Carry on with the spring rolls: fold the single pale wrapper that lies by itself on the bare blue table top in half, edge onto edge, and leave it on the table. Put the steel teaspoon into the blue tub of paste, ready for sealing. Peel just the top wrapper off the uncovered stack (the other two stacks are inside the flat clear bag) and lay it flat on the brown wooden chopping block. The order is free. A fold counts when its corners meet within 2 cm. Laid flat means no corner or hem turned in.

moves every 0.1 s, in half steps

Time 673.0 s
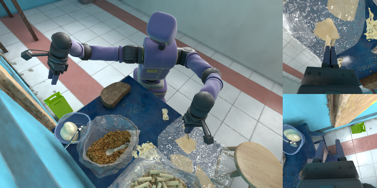C555 R413630353458585467438500579030e436630408 L560646309501598480400501497001e589617364

L496484515
hold
hold
hold
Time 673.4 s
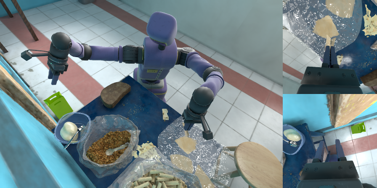C555 R413630353458585467438500579030e436630407 L560644310501598479400500498001e590616365

hold
hold
L504500505
hold
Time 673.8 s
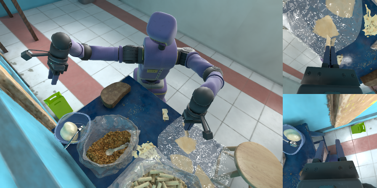C555 R413630353458585467438500579030e436630407 L560644311501598479400500498001e590616365

hold
hold
hold
hold
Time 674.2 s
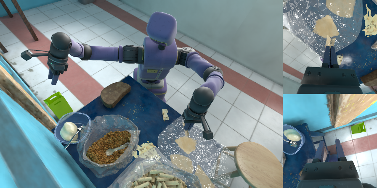C555 R413630353458585467438500579030e436630407 L560644311501598479400500498001e590616365

hold
hold
hold
hold
